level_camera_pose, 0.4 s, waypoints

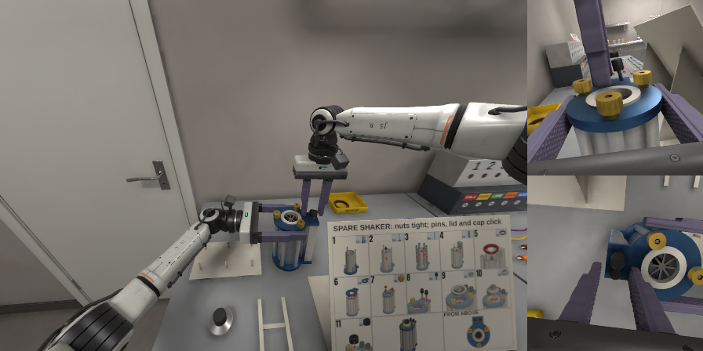R 143 343 410, 0 100 0, -100 0 2, 38. L 102 373 396, 100 0 0, 0 0 -100, 100. Base. Camera 537, 0 48 88, 100 0 0
R536586352500600500400500502038 L526593349600500500500500400100 B500500500

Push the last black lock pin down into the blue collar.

R535582347500599487400500502038 L526593349600500500500500400091
